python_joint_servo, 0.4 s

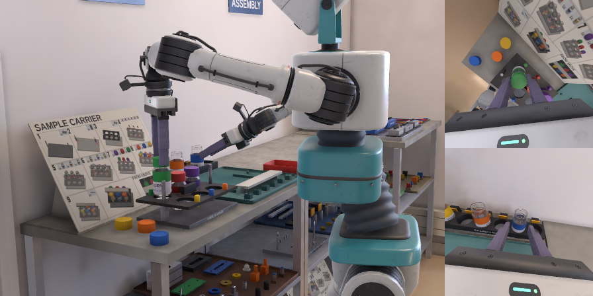R joints 103 91 -130 116 6 -38 91, 532 -497 79, 84 -22 -50, -25 -97 0, 51. L joints 106 13 -99 78 107 -88 101, 495 32 160, 0 0 -100, 61 -80 0, 42. Torso joints 358. Base. Camera -61 1422 446, 27 -95 -17, -96 -27 -2
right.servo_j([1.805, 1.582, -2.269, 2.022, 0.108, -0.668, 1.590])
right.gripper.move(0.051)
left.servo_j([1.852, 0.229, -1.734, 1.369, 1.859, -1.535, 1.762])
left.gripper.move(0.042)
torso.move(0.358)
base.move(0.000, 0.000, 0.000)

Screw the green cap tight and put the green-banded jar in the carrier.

right.servo_j([1.805, 1.583, -2.269, 2.023, 0.110, -0.668, 1.588])
left.servo_j([1.845, 0.231, -1.736, 1.375, 1.853, -1.528, 1.765])
left.gripper.move(0.032)
